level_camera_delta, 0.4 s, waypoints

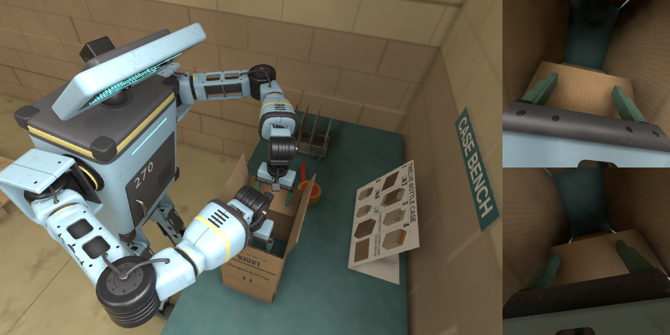R 27 765 437, 3 100 8, 94 0 -35, 99. L 99 761 602, -4 100 -7, -93 -1 36, 95. Base. Camera 1070, 3 72 70, 100 -4 0

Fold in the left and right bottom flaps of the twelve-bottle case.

R506411514501500500431 L494412485499500501431 B500500500
